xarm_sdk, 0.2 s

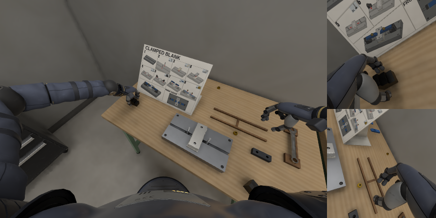R 351 -430 191, 0 1 -100, 99 17 0, 32, tips 14 24 124, 23 70 126, 7 71 126, -10 41 66, -21 39 59. L 616 183 30, 0 0 -100, -90 44 1, 54, tips 15 -13 124, 24 -82 125, 6 -82 125, -10 -40 66, -21 -39 59. Base. Camera 124 -1 602, 59 -1 -80, -1 -100 0
right.set_servo_cartesian([350.8, -430.2, 191.2, 180.0, -0.4, 99.9])
right.set_gripper_position(282)
right.move_thumb(14.5, 23.6, 124.5)
right.move_index(23.4, 70.2, 125.5)
right.move_middle(6.6, 70.5, 125.8)
right.move_ring(-9.6, 40.6, 66.0)
right.move_little(-21.2, 39.3, 59.2)
left.set_servo_cartesian([616.1, 182.6, 30.0, 179.7, 0.1, -116.1])
left.set_gripper_position(476)
left.move_thumb(14.9, -12.7, 123.9)
left.move_index(24.1, -81.6, 124.9)
left.move_middle(6.3, -81.5, 124.8)
left.move_ring(-9.6, -39.8, 65.7)
left.move_little(-21.0, -38.5, 59.4)
base.move(0.0, 0.0, 0.0)

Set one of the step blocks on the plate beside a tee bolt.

right.set_servo_cartesian([350.8, -430.0, 191.8, 180.0, -0.4, 99.9])
right.move_thumb(14.5, 23.7, 124.5)
right.move_middle(6.6, 70.6, 125.7)
right.move_ring(-9.6, 40.8, 65.8)
right.move_little(-21.0, 39.4, 59.2)
left.set_servo_cartesian([616.6, 182.2, 27.2, 179.8, 0.1, -116.1])
left.set_gripper_position(478)
left.move_thumb(15.0, -12.6, 123.9)
left.move_index(24.1, -81.7, 124.9)
left.move_ring(-9.6, -39.7, 65.5)
left.move_little(-20.7, -38.7, 58.7)
